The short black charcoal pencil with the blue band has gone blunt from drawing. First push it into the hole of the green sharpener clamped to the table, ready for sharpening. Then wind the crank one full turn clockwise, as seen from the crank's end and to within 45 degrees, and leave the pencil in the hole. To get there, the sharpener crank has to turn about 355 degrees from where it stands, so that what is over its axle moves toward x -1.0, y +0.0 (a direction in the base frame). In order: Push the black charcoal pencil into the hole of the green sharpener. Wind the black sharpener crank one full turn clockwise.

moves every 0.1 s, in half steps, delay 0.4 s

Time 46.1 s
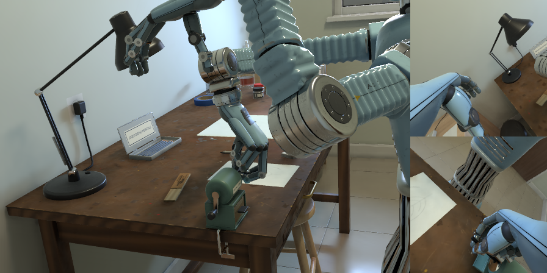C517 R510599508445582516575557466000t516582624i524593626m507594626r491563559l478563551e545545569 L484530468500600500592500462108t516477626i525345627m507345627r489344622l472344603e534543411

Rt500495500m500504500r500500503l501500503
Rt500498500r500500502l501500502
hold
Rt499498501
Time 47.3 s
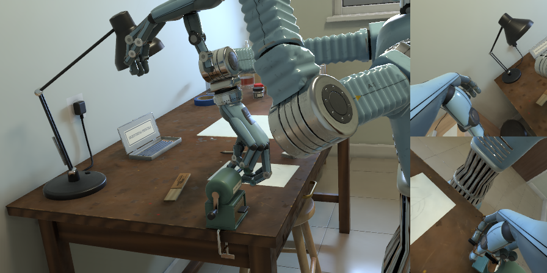C517 R511598507445582516575557466023t516569628i526609627m507609627r491563572l480560563e545545569 L484530467500600500592500462108t516477626i525345627m507345627r489344622l472344603e534543411

R515502530
R513502529
R511500526
R509500521
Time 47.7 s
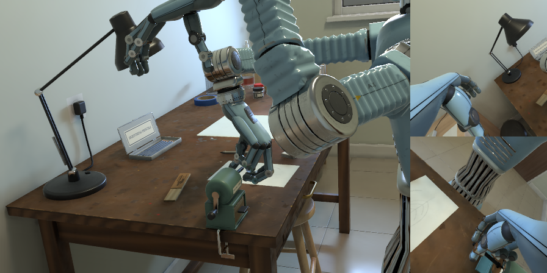C517 R512599511445582516575557466023t516570628i526609627m507609627r491563572l480560563e545545573 L484530467500600500592500462108t516477626i525345627m507345627r489344622l472344603e534543411

R508500520
R505500517500500500500
R503498509
R497496506
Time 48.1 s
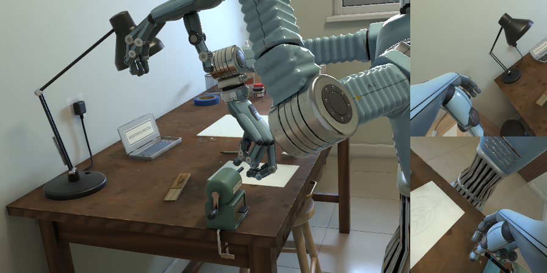C517 R515599517445582516575557466023t516570628i526609627m507609627r491563572l480560563e547547580 L484530468500600500592500462108t516477626i525345627m507345627r489344622l472344603e534544411

R490490504
R486486505
R486484505
R489486505
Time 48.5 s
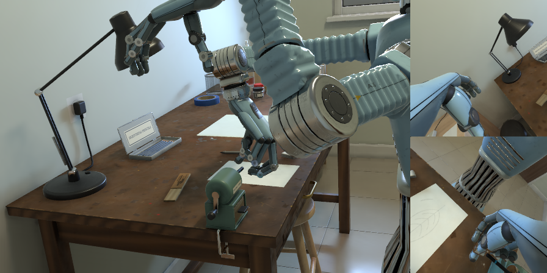C517 R516599520445582516575557466023t516570628i526609627m507609627r491563572l480560563e548547583 L484530468500600500592500462108t516477626i525345627m507345627r489344622l472344603e534544411

R491490503
R494494503
hold
hold
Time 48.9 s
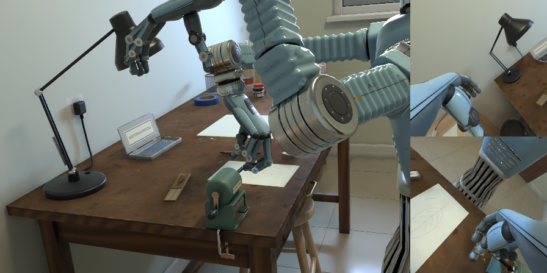C517 R513596521445582516575557466023t516570628i526609627m507609627r491563572l480561563e548545582 L484530467500600500592500462108t516477626i525345627m507345627r489344622l472344603e534543411

hold
R501500499
hold
R502500496
R500500494
R500498492
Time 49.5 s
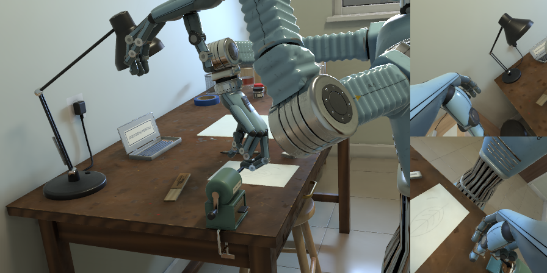C517 R512595521445582516575557466023t516570628i526609627m507609627r491563572l480561563e548545582 L484530467500600500592500462108t516477626i525345627m507345627r489344622l472344603e534543411

R500498492
R499498493e497492494
R497498494
R497498494
